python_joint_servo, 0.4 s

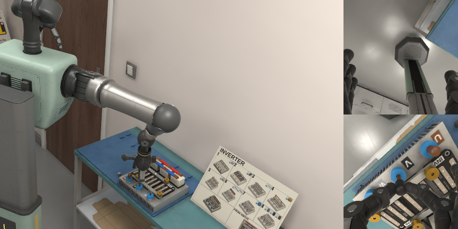R joints 72 108 -117 133 -46 -22 75, 212 -435 121, 8 5 -100, 88 47 10, 8, tips 0 -14 143, 23 78 145, 0 12 145, -23 81 144. L joints 150 37 -119 113 -84 46 -114, 438 209 547, 0 0 -100, 0 -100 0, 126, tips 0 76 145, 23 -74 147, 0 -74 147, -23 -74 147. Torso joints 921. Base. Camera -1084 -877 1239, 84 22 -49, 33 -94 14
right.servo_j([1.258, 1.882, -2.034, 2.317, -0.801, -0.382, 1.306])
right.gripper.move(0.008)
right.move_thumb(0.000, -0.014, 0.143)
right.move_index(0.023, 0.078, 0.145)
right.move_middle(0.000, 0.012, 0.145)
right.move_ring(-0.023, 0.081, 0.144)
left.servo_j([2.614, 0.647, -2.079, 1.965, -1.470, 0.801, -1.997])
left.gripper.move(0.126)
left.move_thumb(0.000, 0.076, 0.145)
left.move_index(0.023, -0.074, 0.147)
left.move_middle(0.000, -0.074, 0.147)
left.move_ring(-0.023, -0.074, 0.147)
torso.move(0.921)
base.move(0.000, 0.000, 0.000)

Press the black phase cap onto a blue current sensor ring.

right.servo_j([1.249, 1.870, -2.051, 2.305, -0.773, -0.390, 1.297])
right.gripper.move(0.000)
right.move_thumb(0.000, 0.008, 0.132)
right.move_middle(0.000, -0.022, 0.125)
left.servo_j([2.616, 0.649, -2.077, 1.969, -1.470, 0.801, -1.995])
